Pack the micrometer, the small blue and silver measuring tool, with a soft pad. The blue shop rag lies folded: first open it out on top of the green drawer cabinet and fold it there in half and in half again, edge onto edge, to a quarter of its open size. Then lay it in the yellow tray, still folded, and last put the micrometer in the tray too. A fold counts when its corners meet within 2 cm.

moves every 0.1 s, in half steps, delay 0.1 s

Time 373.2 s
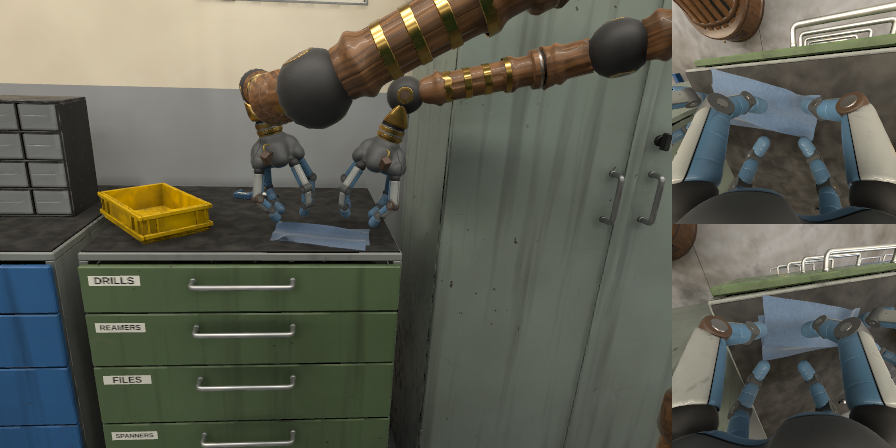C518 R516577518469595501436478573072t500454679i546500679m500546679r454500679e637484491 L475577519526597499429519432072t500546679i546500679m500454679r453500679e494504421

R539474482
R553466479
R560464475 L511498497500498504500
R570464466502498497500e561488546 L534502498500496512500
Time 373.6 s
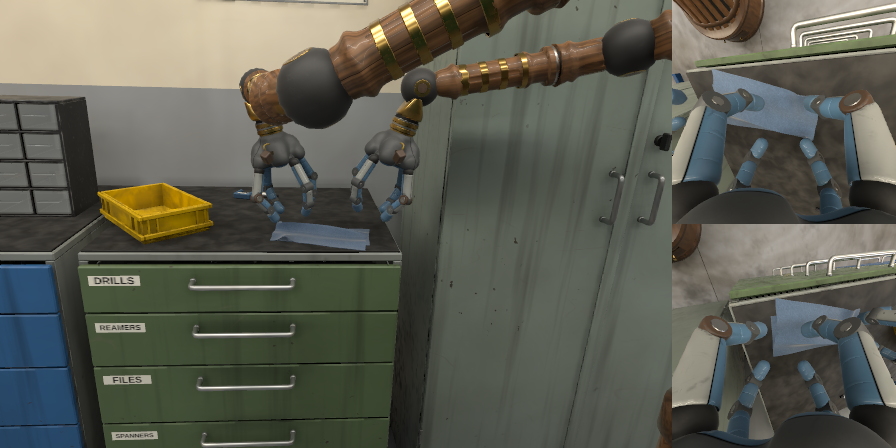C518 R526571514469595502436477573072t500454679i546500679m500546679r454500679e651483503 L476577519525597499429517432083t500551679i551500679m500449679r449500679e495504421

R578462456505498496500e561478546 L557504495499496521500
R585466449510496495500 L567504494500494526500
R590472445515494491500 L569504495500492526500
R591476443516494489500e536476525 L572506497499494525500
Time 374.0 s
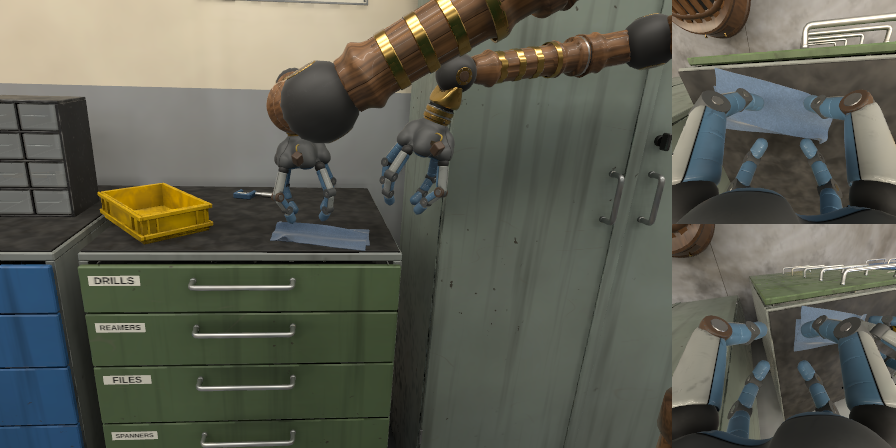C518 R542565505471595508434474570072t500454679i546500679m500546679r454500679e664480511 L487578518509600500430506429083t500551679i552500679m500449679r449500679e496508415

R588478444516496489500e530472520 L569506498499494525500e509512505
R588478444516496489500e523472516 L569506498499494525500
R583480448516496489500e518474513 L570506496499494525500
R553488467510496492500 L570508496499492525500
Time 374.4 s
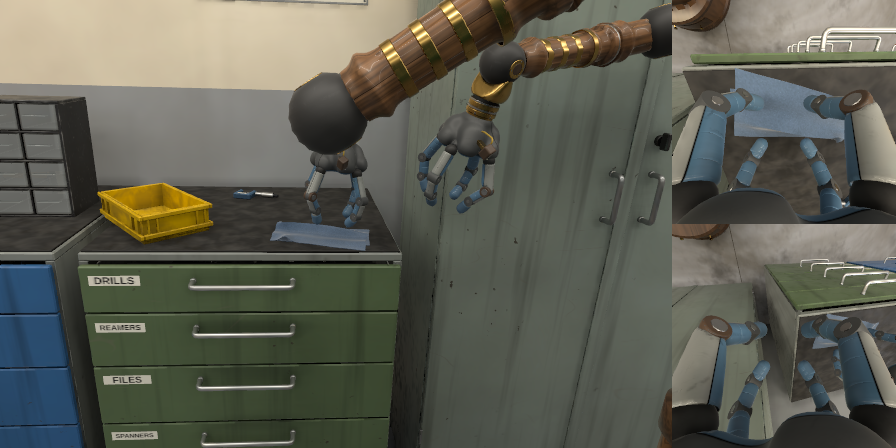C518 R564559492477595522429469563072t500454679i546500679m500546679r454500679e675473518 L504580518487599499435491425083t500551679i552500679m500449679r449500679e499513415

R517494487 L565506497498494522500
R502500497499500497500 L540502499499496513500
R501500498
L502500497
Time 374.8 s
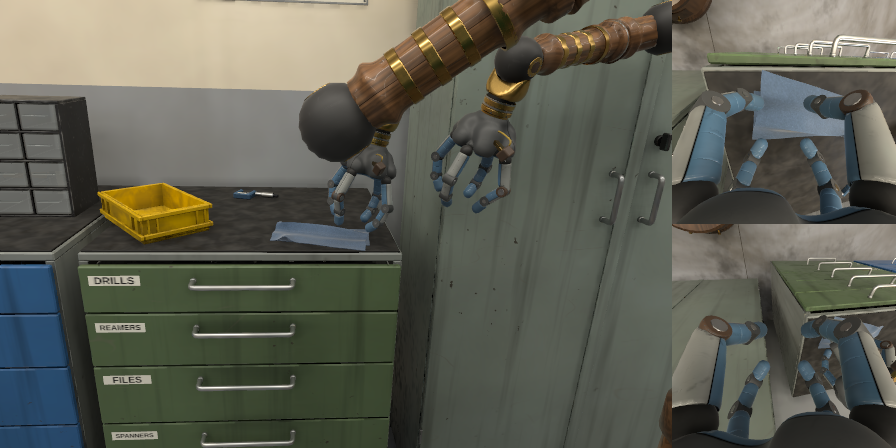C518 R566559491478595522428469562072t500454679i546500679m500546679r454500679e675472518 L512581518476597498439483422083t500551679i552500679m500449679r449500679e502515419

hold
hold
hold
L504520498500502500500
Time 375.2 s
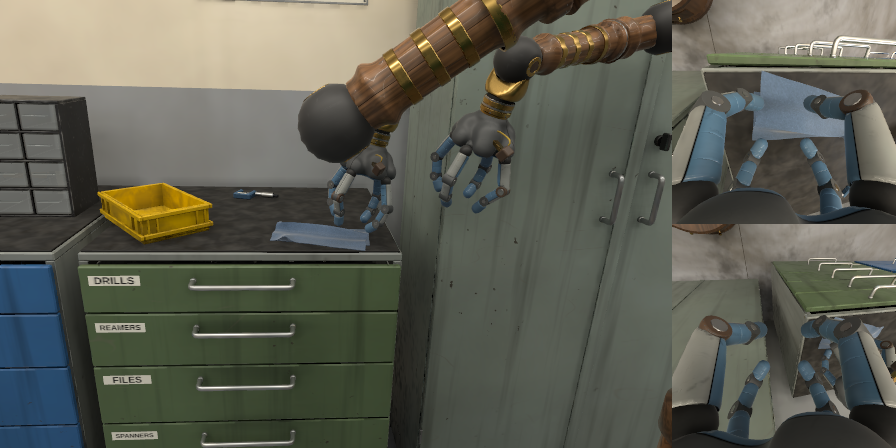C518 R566559491479595522428469562072t500454679i546500679m500546679r454500679e675472518 L512581518476597498439483423083t500551679i552500679m500449679r449500679e502515419

L505542496
L505538496
L502524497
L502510497
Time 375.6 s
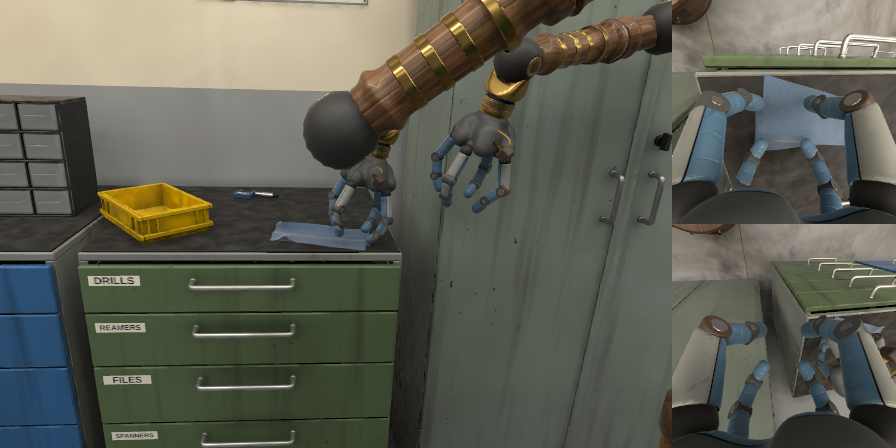C518 R566559491479595522428469562072t500454679i546500679m500546679r454500679e675472518 L513589518476597498438483423082t500551679i551500679m500450678r449500679e504518418

hold
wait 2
Lm501498501
Lt500506500i507499501m501492501r495500500
L498500499t500511500i514499501m501484501r489500500
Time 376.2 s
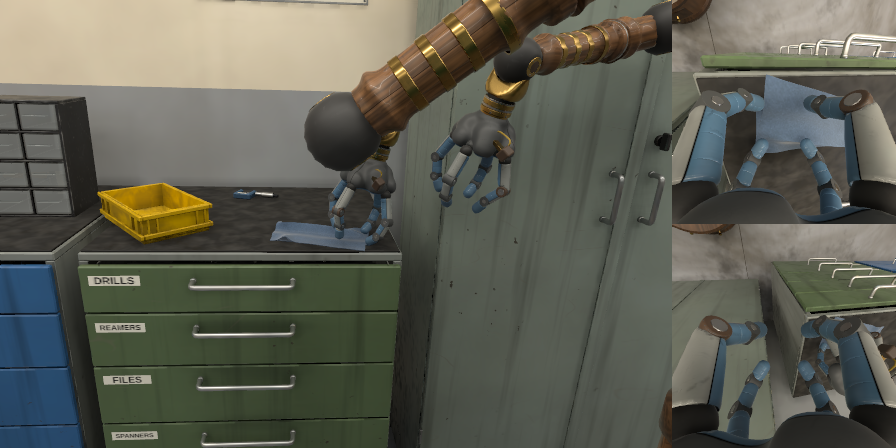C518 R566559491479595522428469562072t500454679i546500679m500546679r454500679e674472518 L513589517477597498438484423082t500551679i551500678m499450678r449500679e504518417

L497500501t500516500i522499500m501476501r484500500
L499500502t500517500i529500499m501469500r482500500
L499502502t500513500i530500499m500469499r486500500
L499504502i526502499m499472499
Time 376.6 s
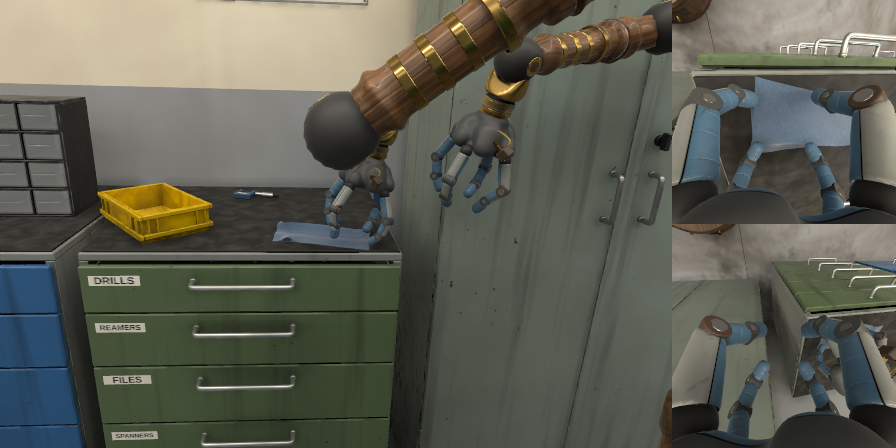C518 R566559491479595522428469562072t500454679i546500679m500546679r454500679e674472518 L512588518477597498438484423119t500570679i569498678m501432678r431500679e503518418

L499504502i518501499m500481499
L499506502
L499506502i506500500m500496500
L499504502i503499501m500501501
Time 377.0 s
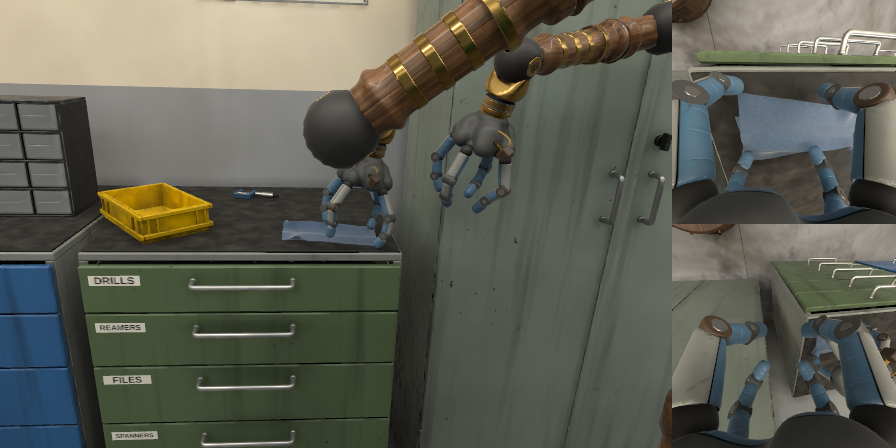C518 R566559491479595522428469562072t500454679i546500679m500546679r454500679e675472518 L511588519478598499438485423144t500574679i586501677m500411677r426500679e503517418

L496504502i500499501m500504501
L496504502i497499502m500507502
L496504502499500506500i493499502m500509502
L496504502i490498502m500511502
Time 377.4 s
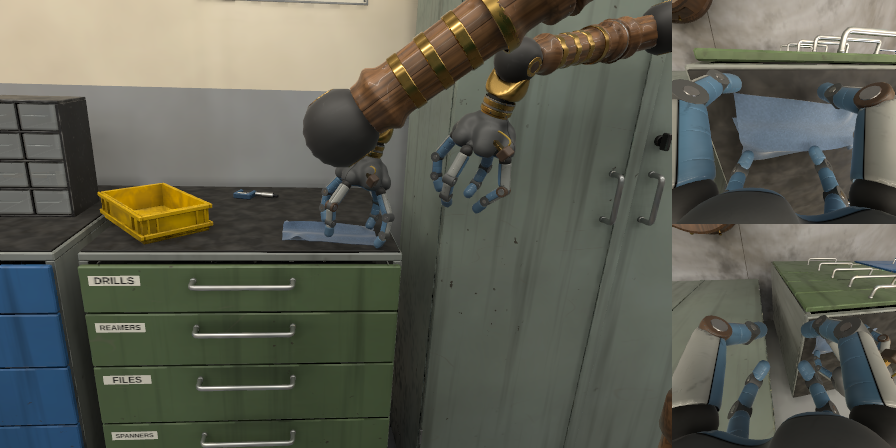C518 R566559491479595522428469562072t500454679i546500679m500546679r454500679e675472518 L510588520478598498438485423141t500574679i589501678m500414678r426500679e503517420

L495504501i488498501m501511501
L495504501i488498501m501510501
L495504501i489498500m501508500
L496502502i491499500
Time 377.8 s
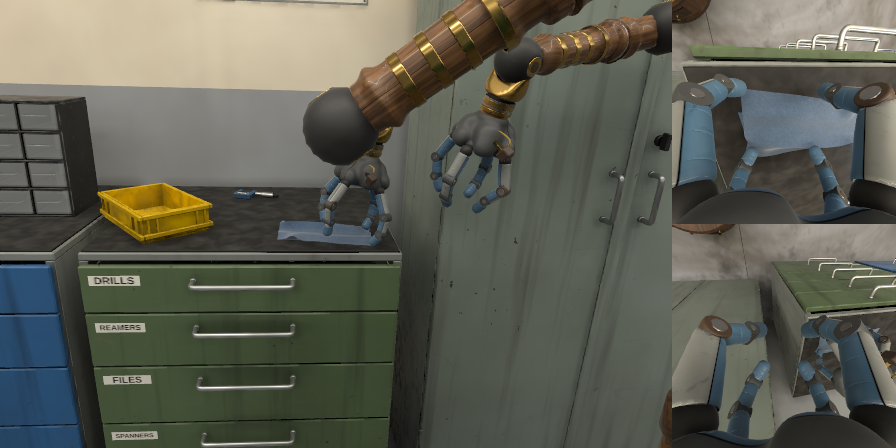C518 R566559491479595522428469562072t500454679i546500679m500546679r454500679e674472518 L509588521478597498438484423130t500574679i578500679m500425679r426500679e503517420

L497502501
hold
Lm500500501
Lm500499501
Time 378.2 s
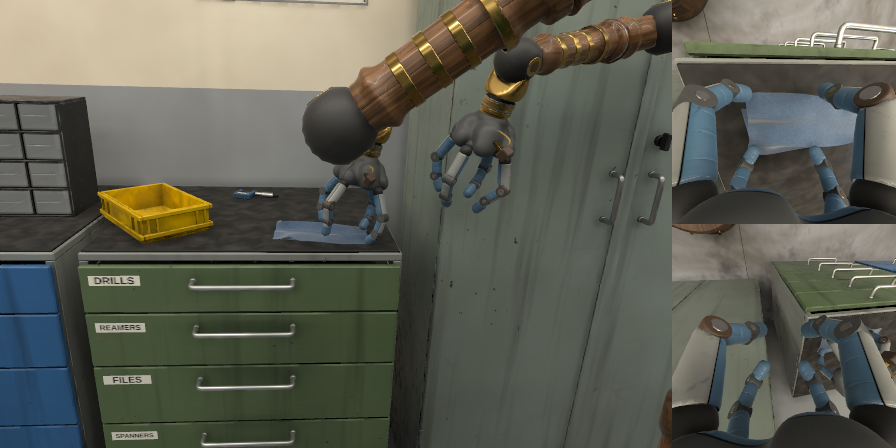C518 R566559491479595522428469562072t500454679i546500679m500546679r454500679e674472518 L509588521477597498438484423127t500575679i571499679m500429679r426500679e503517420

Li500500501m500498501
L501494498i501500500m500497500
L501482498499500502500i502500500
L501474498i503501500m500497500
L502470497i503501500
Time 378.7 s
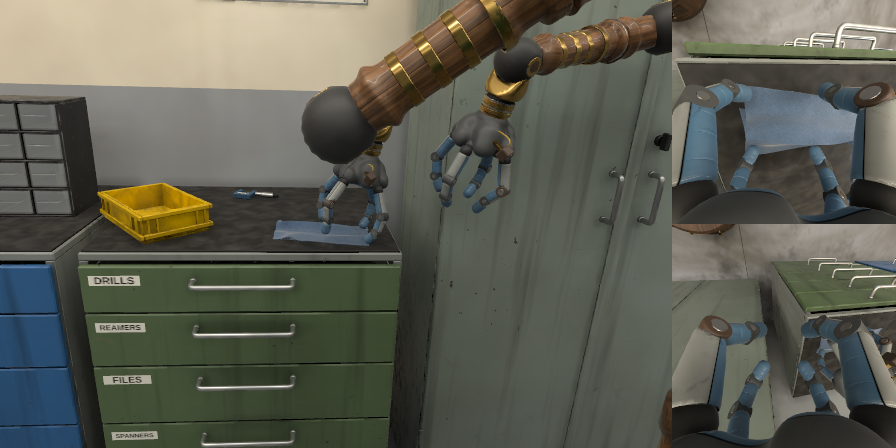C518 R566559491479595522428469562072t500454679i546500679m500546679r454500679e675472518 L508586521476597498438483423129t500575679i572499679m500426679r426500679e502515421

L504474498
hold
hold
hold
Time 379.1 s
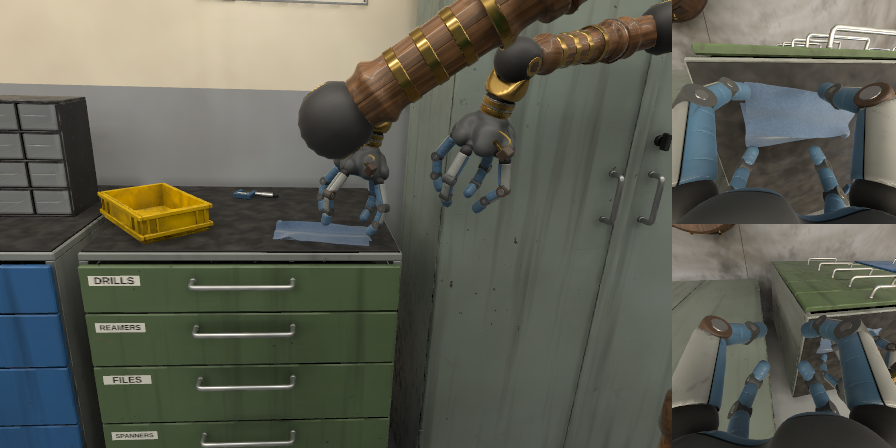C518 R566559491479595522428469562072t500454679i546500679m500546679r454500679e675472518 L508582521476597498438483423130t500575679i574500679m500425679r426500679e501515421

hold
L505496496t500497500i497500500m500502500r503500500
L506496494500502500500t500492500i492500500m500508500r508500500
L508496495500504500500t500488500i488500500m500512500r512500500
L507494497t500488500i488500500m500512500r512500500
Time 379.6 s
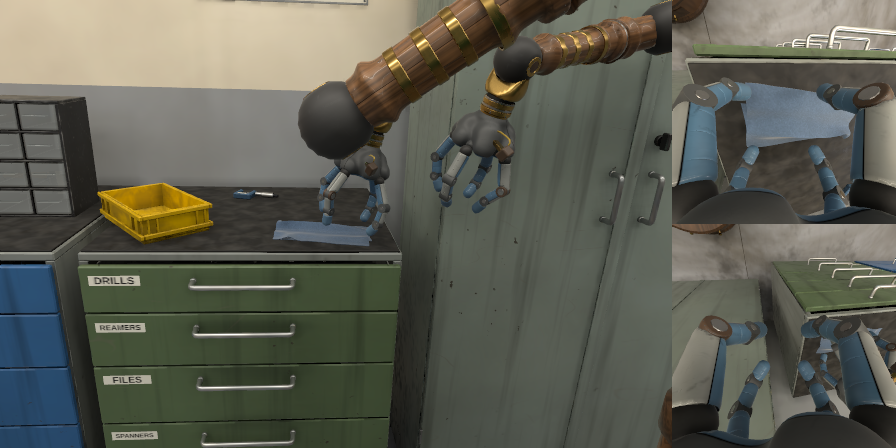C518 R566559491479595522428469562072t500454679i546500679m500546679r454500679e675472518 L509582521476597498437483424121t500569679i570500679m500429679r430500679e501515421

L507494497500502500500t500488500i488500500m500512500r512500500
L507496497500502500500t500488500i488500500m500512500r512500500
L508496495500502500500t500487500i488500500m500513500r512500500e495494504
L508496495500502500500t500487500i487500500m500513500r512500500
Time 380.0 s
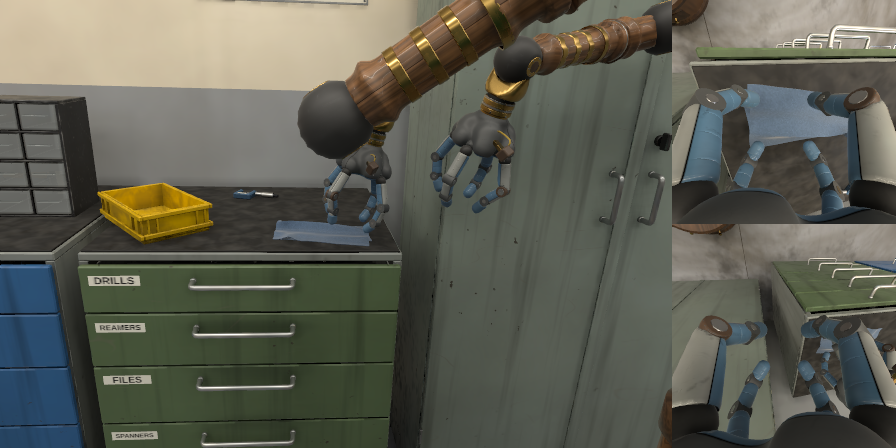C518 R566559491479595522428469562072t500454679i546500679m500546679r454500679e675472518 L510581521476597498436483425091t500554679i555500679m500444679r445500679e501514420

L507494497500502500500t500494500i489500500m500512500r511500500
L508496495500504500500t500495500i494500500m500506500r506500500
L508496495t500498499i498500499m500502499r502500499
L507496497500502500500t500493498i494500498m500506498r506500498
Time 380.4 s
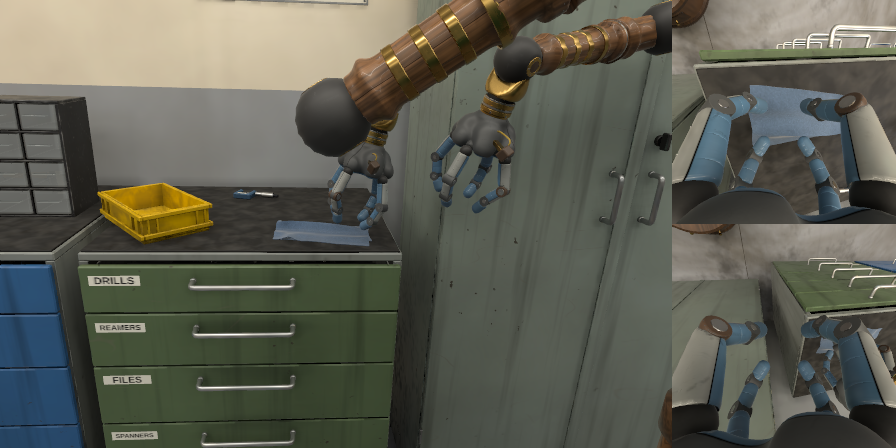C518 R566559491479595522428469562072t500454679i546500679m500546679r454500679e675472518 L511581520476597499434483427069t500544679i544500679m500456679r456500679e500514420

L508496498500502500500t500499500i498500500m500502500r502500500
L509496496500502500500
L508496495500502500500
L508496495500502500500i501500500
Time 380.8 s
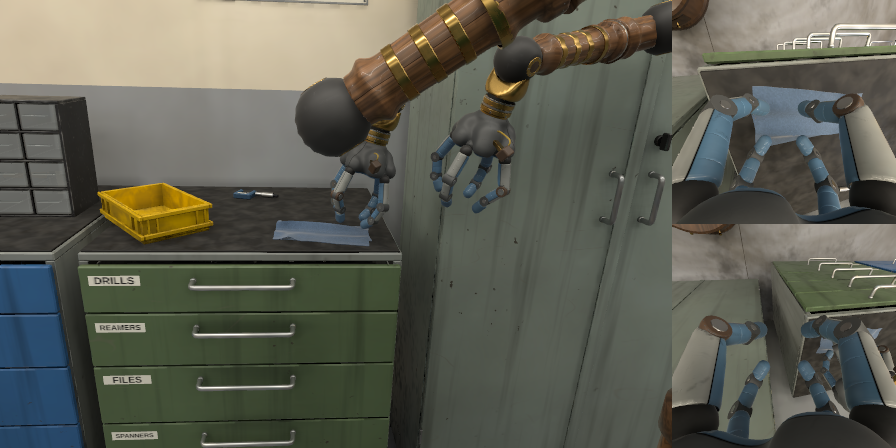C518 R566559491479595522428469562072t500454679i546500679m500546679r454500679e675472518 L512580520476597499433483428064t500542679i542500679m500458679r458500679e500513420

hold
hold
hold
L500498500502502501500t500505500i505500500m500495500r495500500
L498498499t500511500i511500500m500489500r489500500
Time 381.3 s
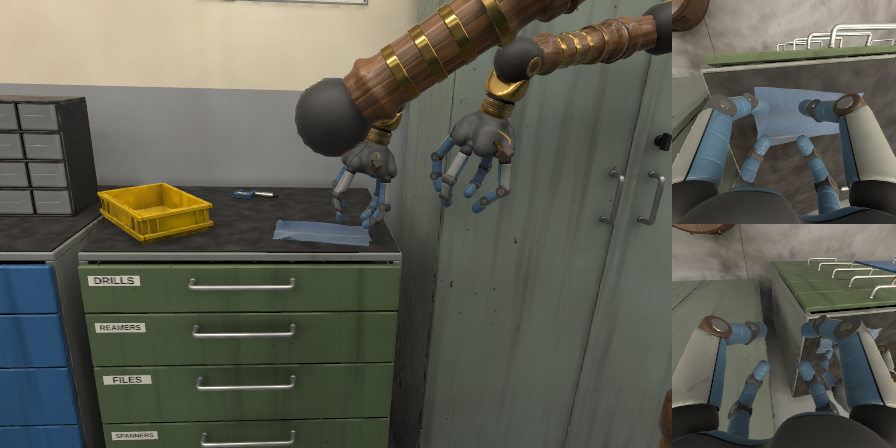C518 R566559491479595522428469562072t500454679i546500679m500546679r454500679e675472518 L513580520476597500432483428065t500542679i542500679m500458679r458500679e500513420

L498500499t500515500i516500500m500484500r484500500
L500500500t500517500i518500500m500482500r482500500
L500500500500502500500t500517500i518500500m500482500r482500500
L497500501r487500500
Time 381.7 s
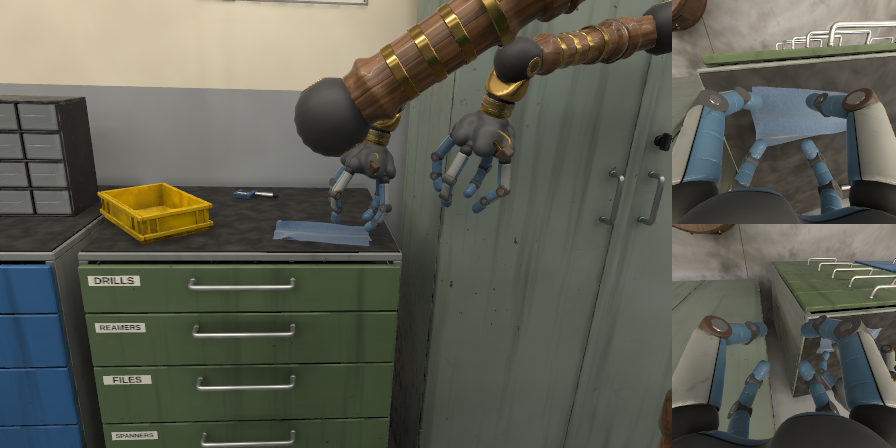C518 R566559491479595522428469562072t500454679i546500679m500546679r454500679e675472518 L512581520476597500432483429101t500560679i560500679m500440679r440500679e500513420

L498500499
L500500500503502499500
L500500500
L498500499
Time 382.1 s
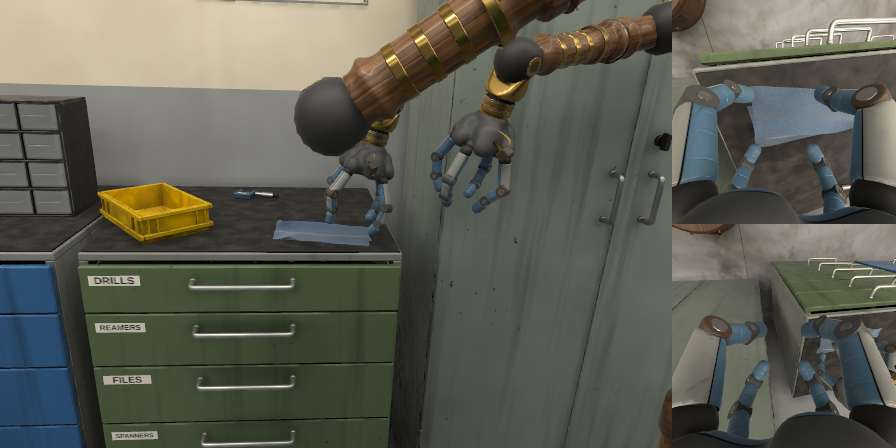C518 R566559491479595522428469562072t500454679i546500679m500546679r454500679e675472518 L511581520476597501431484430119t500569679i569500679m500431679r431500679e500513419

L498500499
L498500499
L498500499502502501500
L498500499
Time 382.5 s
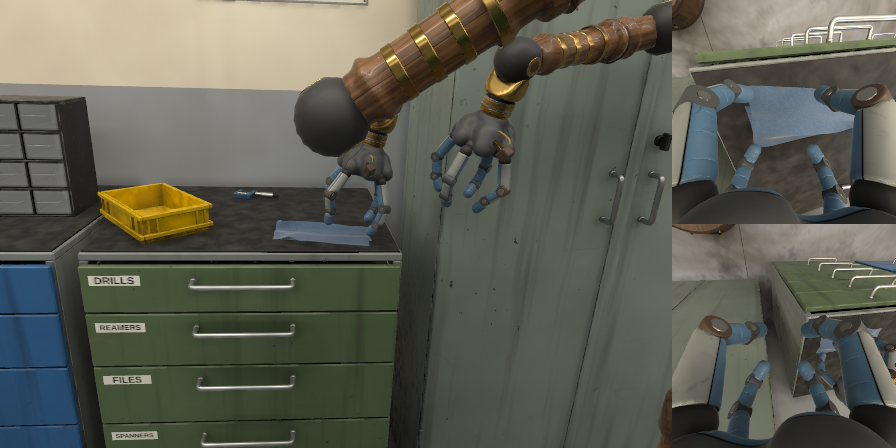C518 R566559491479595522428469562072t500454679i546500679m500546679r454500679e675472518 L510582521476597501431484430119t500569679i569500679m500431679r431500679e500513419

L500500500
L500500500
L500500500
hold
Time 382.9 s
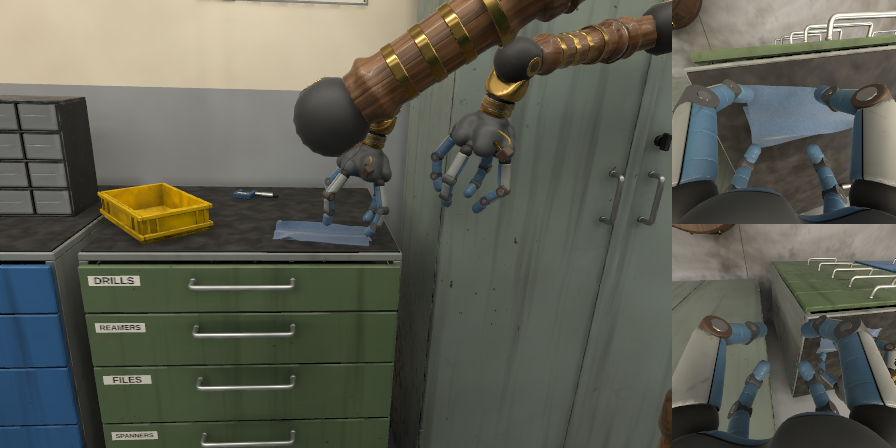C518 R566559491479595522428469562072t500454679i546500679m500546679r454500679e675472518 L510583521476597502430484430119t500569679i569500679m500431679r431500679e500513419

hold
hold
L500512496
L500528496502498501500
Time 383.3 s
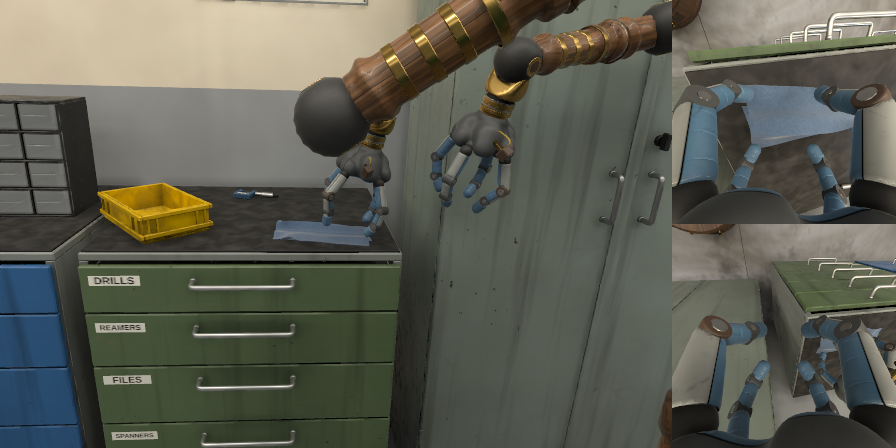C518 R566559491479595522428469562072t500454679i546500679m500546679r454500679e675472518 L509584521476597502430484430119t500569679i569500679m500431679r430500679e500514418

L501526498
L501516498
L502506497
L502502497
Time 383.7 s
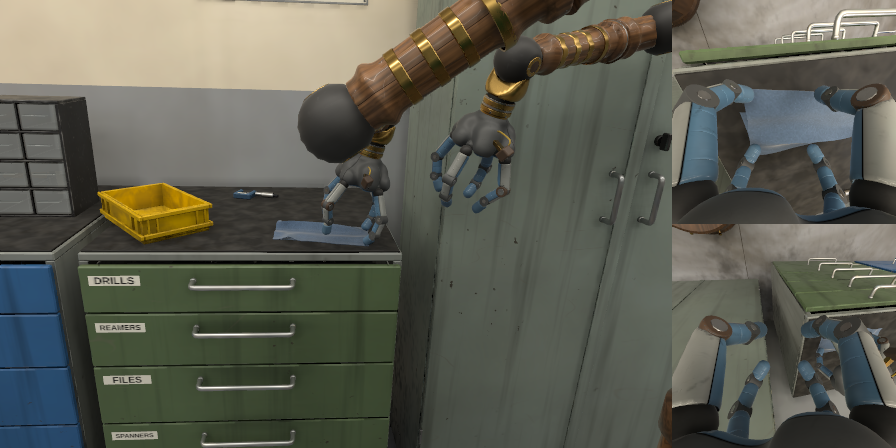C518 R566559491479595522428469562072t500454679i546500679m500546679r454500679e675472518 L509588521476597503431485430119t500569679i568500678m500431679r430500679e501515418

Li502500501m500499500
hold
Lt500497500i498500501m500503500r503500500
L503502499502500501500t500492500i492500501m500509500r508500500
L506504501502498501500t500488500i488500500m500512500r512500500
L508502502t500488500i488499500m500512500r512500500
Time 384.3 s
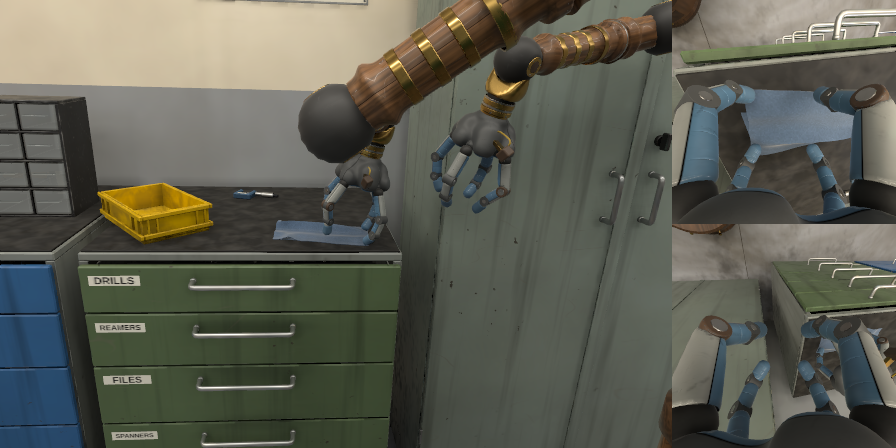C518 R566559491479595522428469562072t500454679i546500679m500546679r454500679e675472518 L510588521476597503431485429109t500564679i564501679m500436679r435500679e502516418

L508502502502498501500t500487500i488499500m500512500r512500500
L506500501t500487500i488499500m500513500r512500500
L507500500501498503500t500494500i490499501m500511500r512500500
L509500501499496502500t500495500i495499500m500506500r506500500
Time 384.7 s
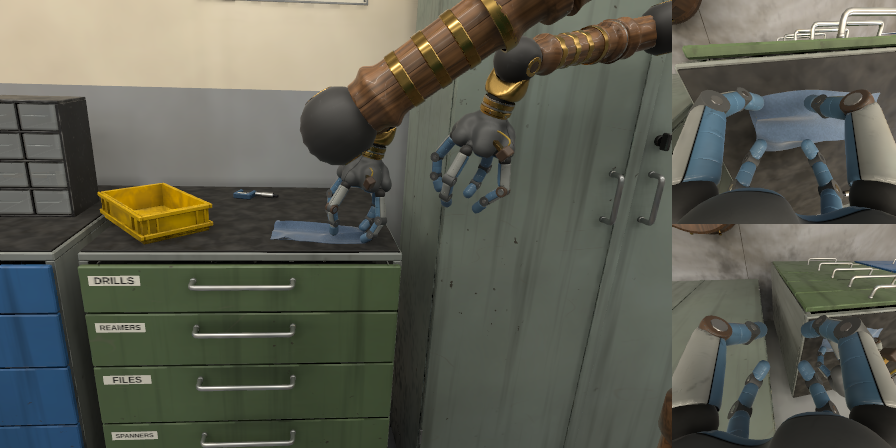C518 R566559491479595522428469562072t500454679i546500679m500546679r454500679e675472518 L510589522476597503432485428078t500548679i549500679m500450679r449500679e502517419

L510498504t500498499m500502499r502500499
L507498504500498500500t500493498i494500498m500506498r506500498
L506498501499496502500t500499500i499500500m500501500r502500500
L508498502497496501500
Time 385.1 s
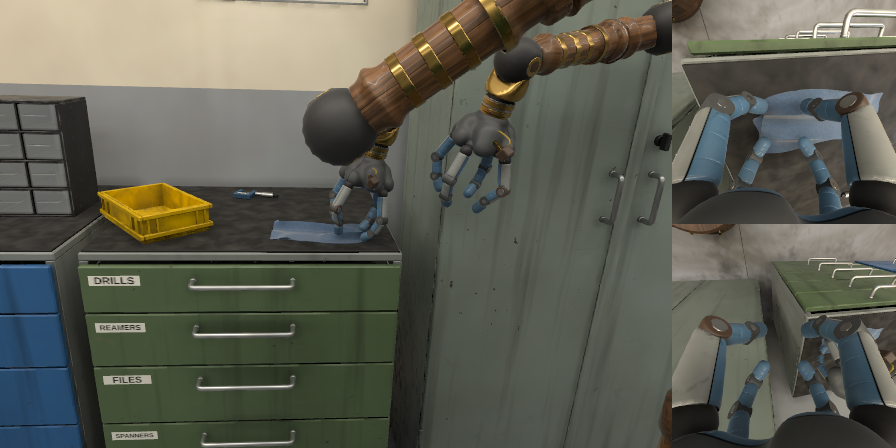C518 R566559491479595522428469562072t500454679i546500679m500546679r454500679e675472518 L512589523476597501434484427067t500543678i543500678m500457678r456500678e503517421

L508496502
L508496502500496500500
L506498501500496500500
L506500501500496500500
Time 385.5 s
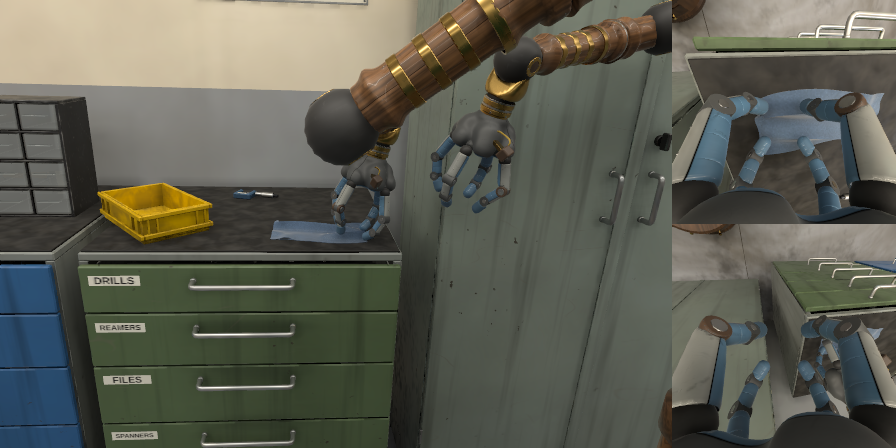C518 R566559491479595522428469562072t500454679i546500679m500546679r454500679e675472518 L513589524476597499436484425069t500544679i544500679m500456679r456500679e504517424

L508500502500496500500
L508500502500496500500
L509500501500496500500
Lm501499500
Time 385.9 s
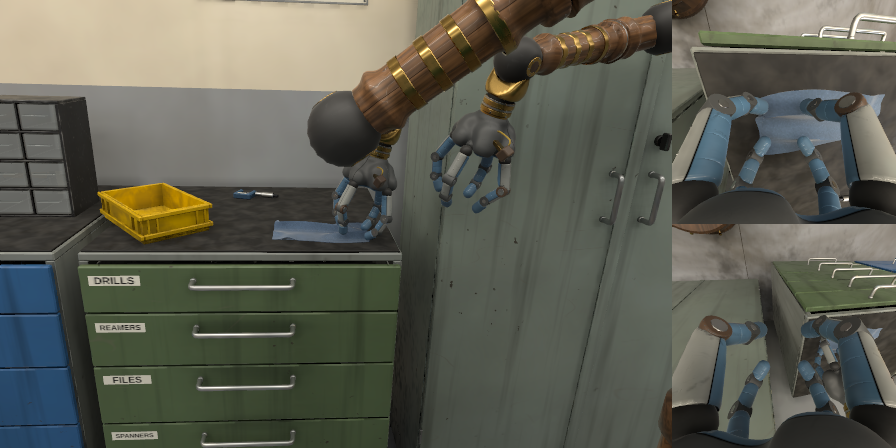C518 R566559491479595522428469562072t500454679i546500679m500546679r454500679e675472518 L514589525476597499438484423068t500544679i544500679m499457679r456500679e505518425

hold
L501498498
Lm501498501
L501498498499500502500t500503500i504500500m501495501r497500500
L501496498491500499500t500507500i508500500m501490501r493500500
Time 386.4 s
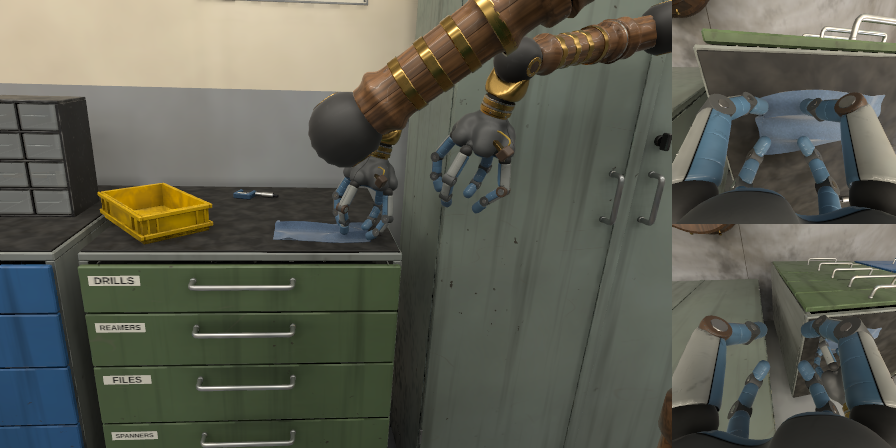C518 R566559491479595522428469562072t500454679i546500679m500546679r454500679e675472518 L514589525476597498439483423069t500545679i545500679m500456678r455500679e505518425

L499492497484500500500m501489501
L498492499486500501500m501489501
L498490496488500500500
L499490495489500498500m500494501
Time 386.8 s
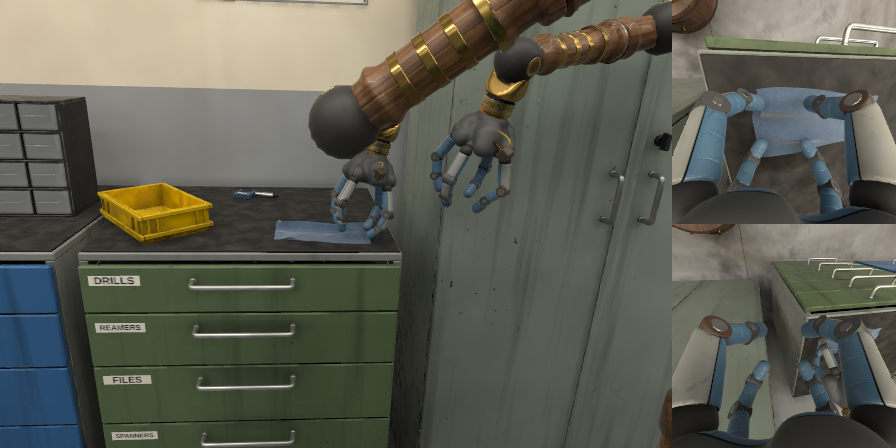C518 R566559491479595522428469562072t500454679i546500679m500546679r454500679e674472518 L514588524477597488439476425085t500551679i552500679m501446679r449500679e504516431

L500490493
R502498497 L502488485506500501500m500499500
L506486475517502503500m499503499e493506446
L507486469524502503500m499505499e494510429
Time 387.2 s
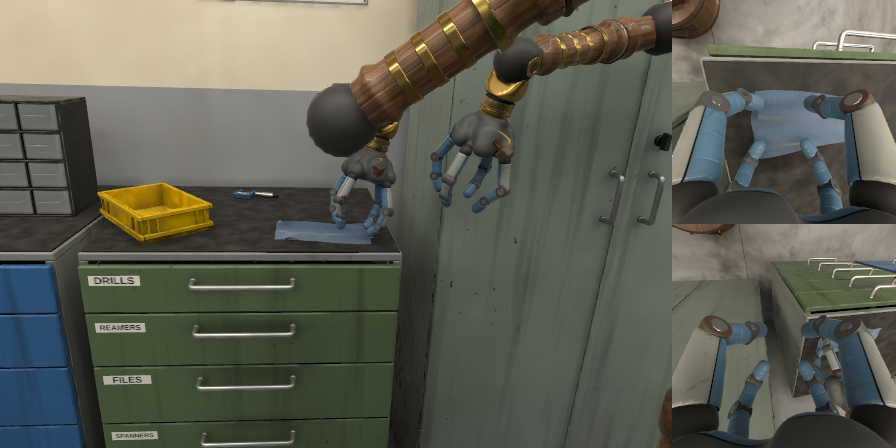C518 R566559491479595522428469562072t500454679i546500679m500546679r454500679e674472518 L514586522476597492438479424088t500551679i552500679m501444679r449500679e503516426

L509488470524500503500e499514429
L506492483515500502500
L505496496504500500500
hold
